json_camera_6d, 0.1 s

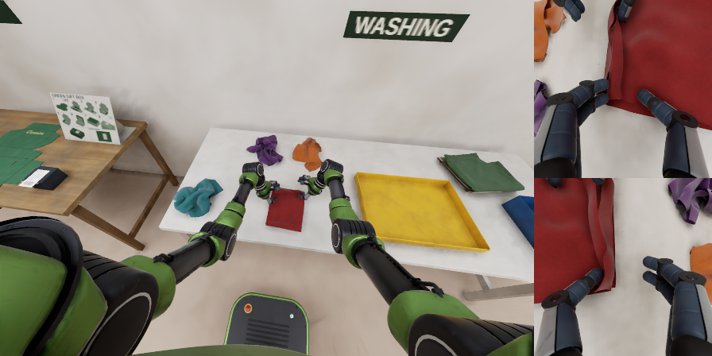R 185 53 1001, -41 10 91, 12 -98 16, 55, tips 0 -37 145, 12 35 147, -12 35 147. L 48 81 987, 53 20 83, -12 98 -16, 40, tips 0 29 145, 12 -28 147, -12 -28 146. Base. Head 8 52. Camera 861, 0 -61 -79
{"right": {"position": [0.185, 0.053, 1.001], "rotation": [-0.905, -0.177, -0.387, 0.121, -0.979, 0.164], "gripper": 0.055, "thumb": [0.000, -0.037, 0.145], "index": [0.012, 0.035, 0.147], "middle": [-0.012, 0.035, 0.147]}, "left": {"position": [0.048, 0.081, 0.987], "rotation": [0.841, 0.011, -0.540, -0.119, 0.979, -0.164], "gripper": 0.040, "thumb": [0.000, 0.029, 0.145], "index": [0.012, -0.028, 0.147], "middle": [-0.012, -0.028, 0.146]}, "base": [0.000, 0.000, 0.000], "head": [0.140, 0.907]}

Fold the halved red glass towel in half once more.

{"right": {"position": [0.184, 0.052, 1.002], "rotation": [-0.905, -0.177, -0.387, 0.121, -0.979, 0.164], "gripper": 0.055, "thumb": [0.000, -0.036, 0.145], "index": [0.012, 0.036, 0.147], "middle": [-0.012, 0.035, 0.147]}, "left": {"position": [0.048, 0.082, 0.988], "rotation": [0.842, 0.013, -0.540, -0.120, 0.979, -0.164], "gripper": 0.043, "thumb": [0.000, 0.032, 0.146], "index": [0.012, -0.028, 0.147], "middle": [-0.012, -0.028, 0.146]}, "base": [0.000, 0.000, 0.000], "head": [0.140, 0.907]}
